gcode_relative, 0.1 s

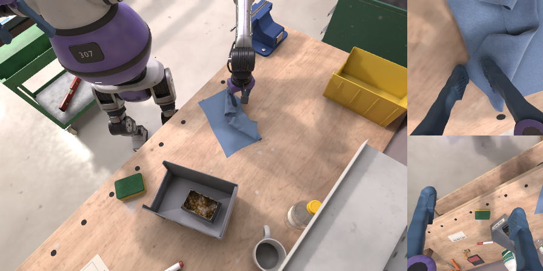R 374 30 421, 0 0 -100, 0 100 0, 100. L 365 558 17, 1 -4 -100, 25 -97 4, 21. Camera 896 475 783, -46 -7 -89, 6 99 -11

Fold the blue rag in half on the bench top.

T2 G91 G1 X0.4 Y-0.6 Z0.2 A-0.2 B0.0 C0.0 S15.0
